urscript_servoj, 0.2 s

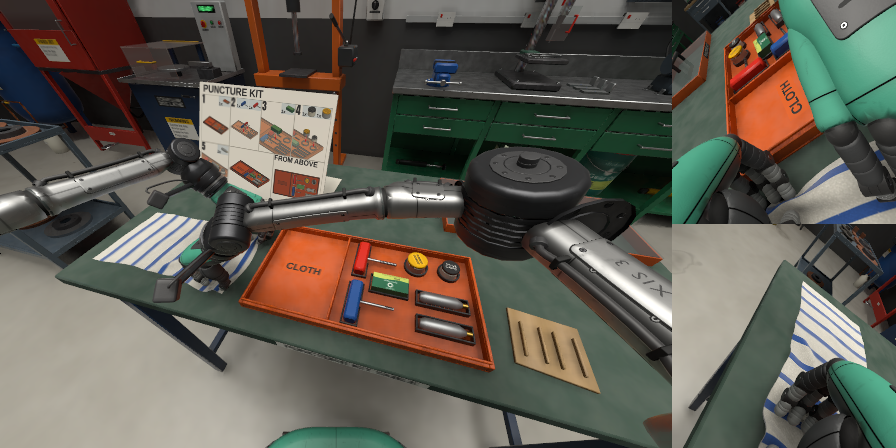R joints 98 -1 -100 88 70 -46 31, 404 243 865, 1 1 -100, 37 93 1, 27, tips 16 31 122, 21 73 125, 4 73 125, -12 72 122, -28 73 109. L joints 91 50 -90 78 124 -75 -82, 530 202 863, 0 -1 -100, 20 98 -1, 12, tips 17 -40 120, 20 -64 123, 4 -70 124, -13 -71 122, -28 -73 110. Torso joints 212. Base. Head 0 34. Camera 159 0 1265, 72 0 -69, 0 -100 0
servoj([1.7097, -0.0225, -1.7410, 1.5438, 1.2267, -0.8054, 0.5362]) # right
rq_move(184) # right
set_thumb([0.016, 0.031, 0.122]) # right
set_index([0.021, 0.073, 0.125]) # right
set_middle([0.004, 0.073, 0.125]) # right
set_ring([-0.012, 0.072, 0.122]) # right
set_little([-0.028, 0.073, 0.109]) # right
servoj([1.5949, 0.8801, -1.5680, 1.3546, 2.1620, -1.3061, -1.4245]) # left
rq_move(223) # left
set_thumb([0.017, -0.040, 0.120]) # left
set_index([0.020, -0.064, 0.123]) # left
set_middle([0.004, -0.070, 0.124]) # left
set_ring([-0.013, -0.071, 0.122]) # left
set_little([-0.028, -0.073, 0.110]) # left
set_torso([0.212])
set_base([0.000, 0.000, 0.0000])
set_head([0.0011, 0.5995])

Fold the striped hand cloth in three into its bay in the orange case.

servoj([1.7083, -0.0217, -1.7441, 1.5452, 1.2258, -0.8070, 0.5366]) # right
rq_move(166) # right
set_thumb([0.015, 0.021, 0.125]) # right
set_index([0.021, 0.072, 0.126]) # right
set_ring([-0.012, 0.073, 0.122]) # right
set_little([-0.028, 0.075, 0.109]) # right
servoj([1.5930, 0.8803, -1.5673, 1.3527, 2.1637, -1.3071, -1.4269]) # left
rq_move(235) # left
set_thumb([0.016, -0.033, 0.121]) # left
set_index([0.021, -0.066, 0.124]) # left
set_middle([0.004, -0.069, 0.124]) # left
set_ring([-0.013, -0.069, 0.122]) # left
set_little([-0.027, -0.071, 0.110]) # left
set_base([0.000, 0.000, 0.0002])
set_head([0.0012, 0.5978])
